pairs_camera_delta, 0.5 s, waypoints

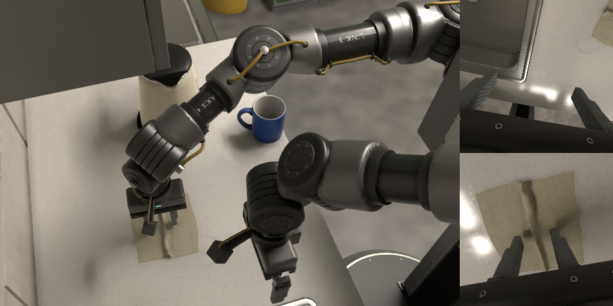R -146 147 1038, 0 59 81, -98 18 -13, 40. L 58 180 795, 0 59 81, -29 -78 56, 110. Camera 953, 0 -59 -81

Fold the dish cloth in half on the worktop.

R: position x=+0 y=+9 z=+12 rotation rx=+0.0 ry=+0.0 rz=+0.0 grip=-23 | L: position x=+0 y=+0 z=+0
